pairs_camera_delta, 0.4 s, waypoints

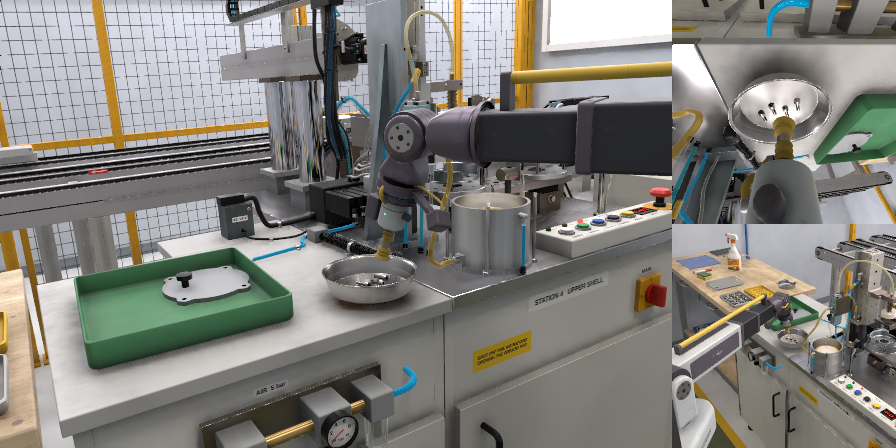R 70 50 847, -19 89 41, -70 17 -69, 40. Camera 338, -6 -97 -26

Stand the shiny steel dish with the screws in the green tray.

position x=-5 y=+34 z=+15 rotation rx=-8.8 ry=+3.7 rz=-11.7
